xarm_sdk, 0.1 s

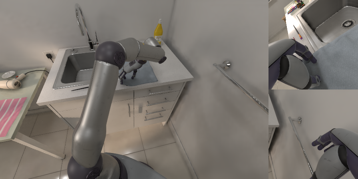R 395 -242 1225, 0 0 -100, 98 -20 0, 106, tips 16 -12 136, 28 115 137, 6 116 138, -18 116 134. L 523 307 934, 6 0 -100, 60 -80 4, 46, tips 17 -41 137, 26 -90 138, 5 -116 138, -18 -116 134. Head 27 49. Camera 40 35 1442, 59 30 -75, 45 -89 0
right.set_servo_cartesian([395.4, -242.4, 1225.0, 180.0, 0.0, 78.4])
right.set_gripper_position(850)
right.move_thumb(16.4, -12.1, 135.7)
right.move_index(28.4, 114.7, 137.3)
right.move_middle(5.5, 115.6, 137.8)
right.move_ring(-17.6, 115.8, 133.9)
left.set_servo_cartesian([522.7, 306.9, 933.7, 177.7, -2.9, 37.0])
left.set_gripper_position(369)
left.move_thumb(16.8, -40.7, 136.6)
left.move_index(26.1, -90.3, 137.8)
left.move_middle(5.5, -115.9, 137.8)
left.move_ring(-17.7, -116.2, 134.0)
head.move(26.9, 48.6)

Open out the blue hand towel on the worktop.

left.set_servo_cartesian([522.7, 306.9, 930.7, 177.6, -2.9, 37.0])
left.move_thumb(16.8, -40.8, 136.5)
left.move_index(26.4, -90.1, 137.8)
left.move_middle(5.5, -116.1, 137.8)
left.move_ring(-17.4, -116.5, 134.0)
head.move(26.7, 48.6)
